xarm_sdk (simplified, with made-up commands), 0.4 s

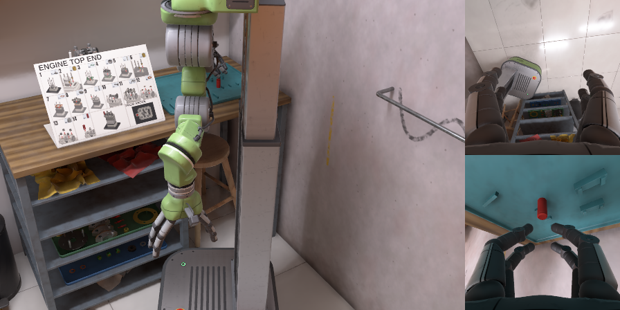R -12 -658 880, -59 1 -81, -2 -100 0, 28, tips 19 -22 146, 18 22 147, -18 22 147, -18 -22 146. L 95 468 924, 0 0 -100, 93 37 0, 126, tips 18 74 147, 18 -74 147, -18 -74 147, -18 74 147. Base. Camera 22 1412 1782, -4 -84 -54, -100 3 2
right.set_servo_cartesian([-11.8, -657.9, 880.3, -179.9, 36.0, -1.2])
right.set_gripper_position(189)
right.move_thumb(18.6, -22.1, 146.4)
right.move_index(18.4, 22.0, 146.7)
right.move_middle(-18.4, 21.9, 146.6)
right.move_ring(-18.4, -22.2, 146.4)
left.set_servo_cartesian([95.3, 467.9, 924.5, 179.9, 0.1, 111.8])
left.set_gripper_position(850)
left.move_thumb(18.4, 74.0, 146.6)
left.move_index(18.4, -74.1, 146.5)
left.move_middle(-18.4, -74.1, 146.5)
left.move_ring(-18.4, 74.1, 146.5)
base.move(0.0, 0.0, 0.0)

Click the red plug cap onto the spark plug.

right.set_servo_cartesian([-11.1, -657.7, 875.1, -179.8, 36.0, -1.2])
right.move_thumb(18.7, -22.5, 146.4)
right.move_index(18.4, 21.7, 146.7)
right.move_middle(-18.4, 21.5, 146.5)
right.move_ring(-18.4, -21.6, 146.3)
left.set_servo_cartesian([95.1, 467.8, 924.5, 179.9, 0.1, 111.8])
